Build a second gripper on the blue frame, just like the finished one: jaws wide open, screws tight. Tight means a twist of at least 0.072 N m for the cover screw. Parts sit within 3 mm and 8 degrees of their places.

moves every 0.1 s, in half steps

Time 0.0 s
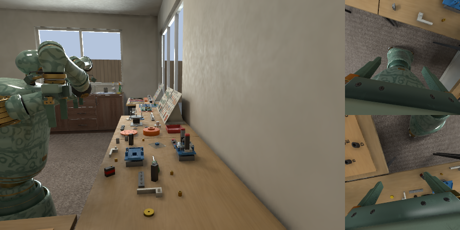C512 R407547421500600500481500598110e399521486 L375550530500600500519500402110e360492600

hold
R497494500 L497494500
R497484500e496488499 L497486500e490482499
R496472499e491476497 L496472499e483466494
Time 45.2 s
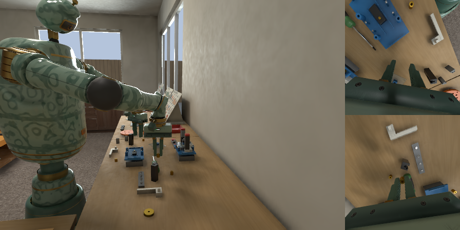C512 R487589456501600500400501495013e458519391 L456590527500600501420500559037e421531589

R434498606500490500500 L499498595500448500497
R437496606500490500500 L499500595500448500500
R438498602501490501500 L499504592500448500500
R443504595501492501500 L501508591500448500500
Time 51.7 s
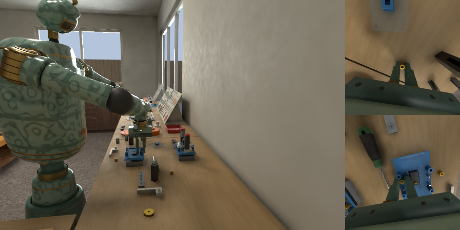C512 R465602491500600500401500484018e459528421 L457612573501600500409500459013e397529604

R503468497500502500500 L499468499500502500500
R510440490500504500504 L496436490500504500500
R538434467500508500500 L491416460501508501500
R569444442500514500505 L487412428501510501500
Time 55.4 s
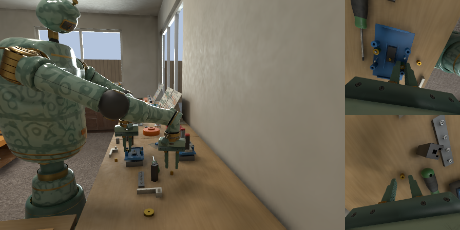C512 R503606460500600500400500510032e458529407 L448601495500600499401500484013e432542565

hold
hold
R500510500
R499520501
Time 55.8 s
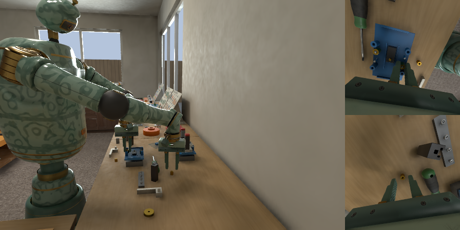C512 R503608460500600500400500510032e458529407 L448601495500600499401500484013e432542565

R497524500
R499522501
R499516501
R499508501500500500468 L499502501500500500514
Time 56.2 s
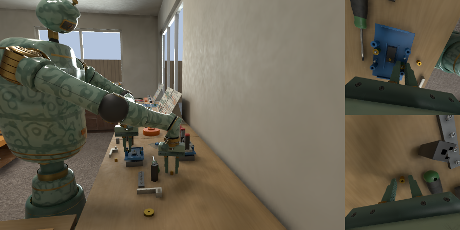C512 R503612460500600500400500510031e457532409 L448601495500600499401500484013e432542565

L499502501500500500505
R499500501
hold
R499496499 L499494501e499502499
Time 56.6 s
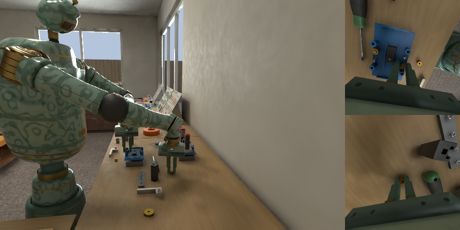C512 R503612460500600500400500510013e457532409 L448601495500600499401500484018e432543566

R497472500500498500500 L499472504e504490504
R494444503500496500500 L494450514500500500506
R479418519500492500500 L479444541
R459408536500488500500 L464452571501500501507
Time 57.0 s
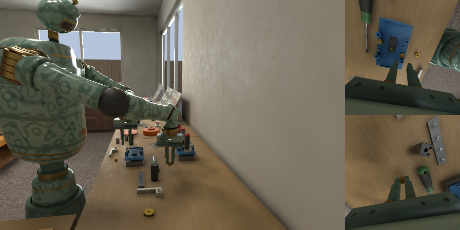C512 R500599462501600501400501506013e459527405 L445592501500600499401500484030e432538571

R440416558500486500500e516452501 L453470596
R428434575499486501500 L447488608
R420456584499486501500 L447500605
R416474588499488501500 L451506595
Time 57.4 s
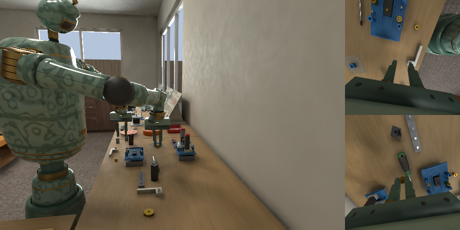C512 R485587478501600500400501496013e462519409 L434589522500600499401500484030e419532590

R414492590500488503500 L462516570
R414504587501486501500 L473524544501500501504
R423518575501488501500 L487518521
R437530561500490500500 L496506507
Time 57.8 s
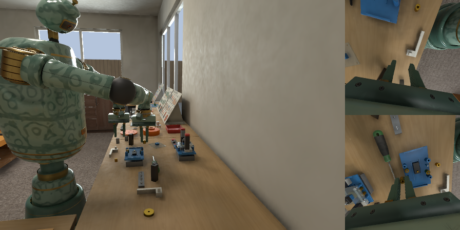C512 R468589495500600500401500487013e461520422 L430593531499600499401499484034e407531599

R462536536500492500500 L500500500501500499500
R483536514 L500500500
R496522501503498500500
R499508499 L499500499500500500503
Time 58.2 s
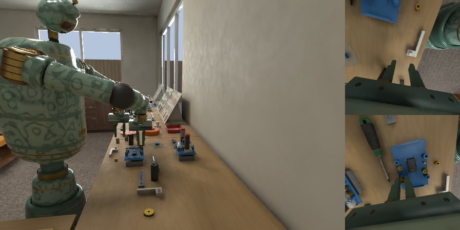C512 R464595498500600501401500484013e459525427 L430593531500600500401500484034e407531599

hold
L499498499500500500495
L500498500
hold
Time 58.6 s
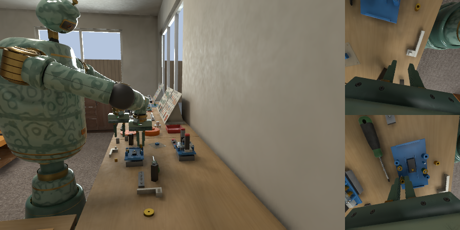C512 R464595498500600501401500484013e459525427 L430593531500600500401500484032e407531599

hold
hold
R501502496497500500500
R503504494
R503504494
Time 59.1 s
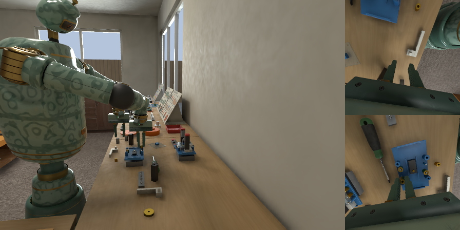C512 R464596498500600500401500484013e459525427 L430593531500600500401500484032e407531599

R501504496
R499502499
R497502500
R497502497
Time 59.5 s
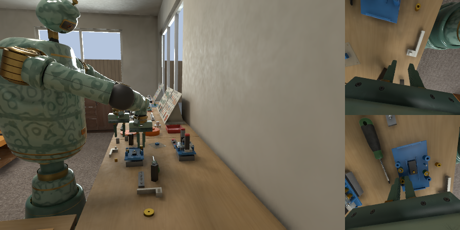C512 R464597497500600500401500484013e459525427 L430593531500600500401500484032e407531599

R497502494
R500502494
R501504496 L499500499
R500506497
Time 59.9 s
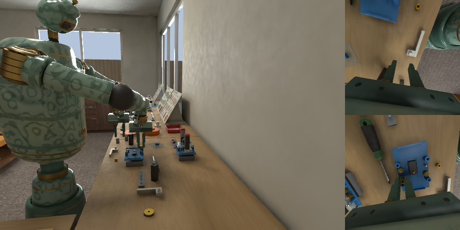C512 R465597497500600500401500484013e459526426 L430593531500600500401500484032e407531599

R499508499
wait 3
R499504499499500501500
R499500501
R499500501499500501500
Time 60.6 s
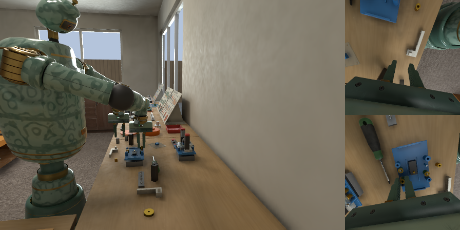C512 R465597497500600500401500484013e459526427 L430593531500600500401500484032e407531599

R499502501499500501500
R500502500
R501500499
R500500497
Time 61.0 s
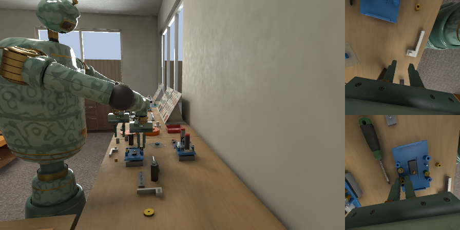C512 R465598497499600499401499484013e459526427 L430593531500600500401500484032e407531599

R499502496
hold
hold
hold
R499506499
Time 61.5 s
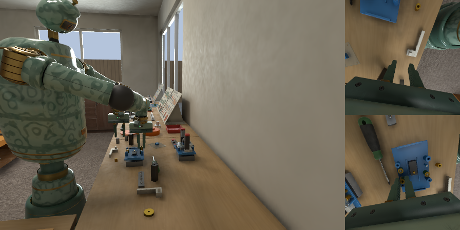C512 R465598497499600500401499484013e459526427 L430593531500600500401500484032e407531599

R500512497
R500514497
R499514496
R497512497
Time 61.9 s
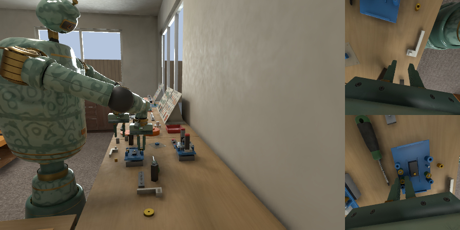C512 R465600497499600500401499484013e458528427 L430593531500600500401500484032e407531599

R499508499
R499504499
hold
hold
R499502499500500500514
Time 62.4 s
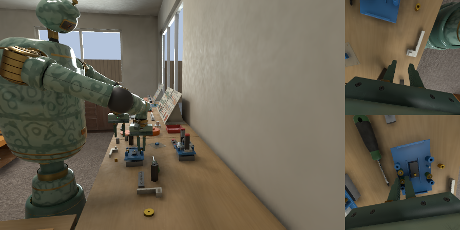C512 R465601497499600499401499484013e458528427 L430593531500600500401500484032e407531599

R499502499500500500505
R499502499
hold
R499484496500498500500
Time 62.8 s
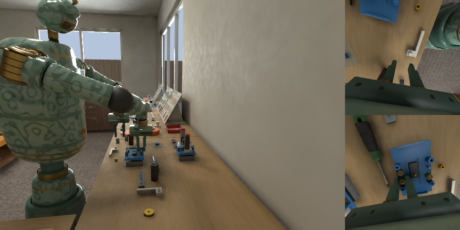C512 R465602497499600499401499484018e458528427 L430593531500600500401500484032e407531599

R499458493500494500500
R503442472500488500500
R508440438500480500500
R516452409500472500506 L500492489
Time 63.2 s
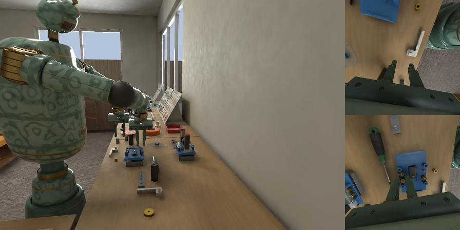C512 R465591490500600500403500475018e461522419 L430593531500600500401500484032e407531599

R523472391500470500500 L503480466
R526490382499470501506 L504478436
R525498381499470501500 L505490409e576532426
R523500382499470501506 L506506391
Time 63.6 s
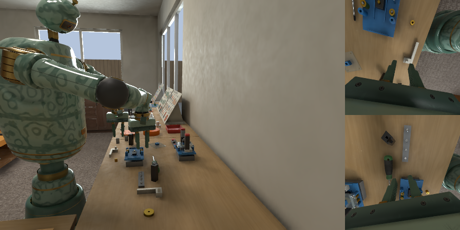C512 R471588467500600500411500454030e459519396 L431590518500600500401500484032e418534589

R525502384500472500500 L511520384
R525502384500472500506 L512534397
R523500382500470500500 L509552417
R522498384500470500506 L504560445
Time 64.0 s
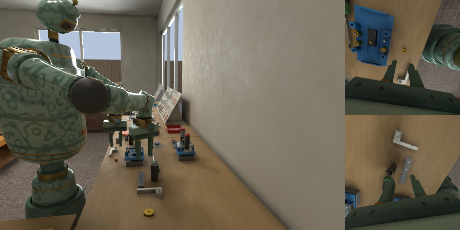C512 R476588442500600501423500436042e451519375 L433597497500600501401500484032e430543568

R520500385500470500500 L503558472
R519504387497470500500 L501542490
R519508387499472499500 L500520500
R518522388500472500500
